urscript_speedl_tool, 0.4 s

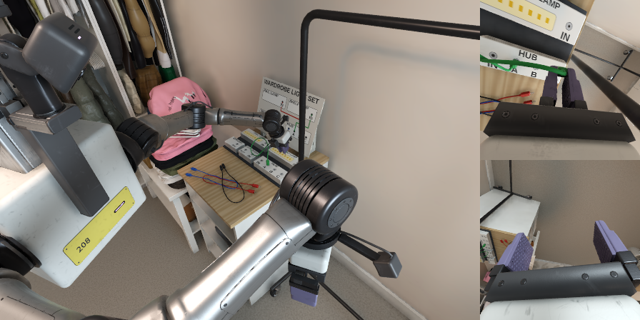R 68 441 245, 0 100 0, -40 0 -92, 94. L 109 770 1006, 28 95 13, 74 -13 -67, 12. Base. Camera 937, -7 63 78, 99 12 0

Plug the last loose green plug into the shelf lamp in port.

speedl(in_tool([0.000, 0.000, 0.000, 0.00, 0.00, 0.00]), a=5) # right
rq_move(0) # right
speedl(in_tool([0.089, 0.047, 0.077, 0.07, 0.51, 0.36]), a=5) # left
rq_move(255) # left
set_base([0.000, 0.000, 0.000])
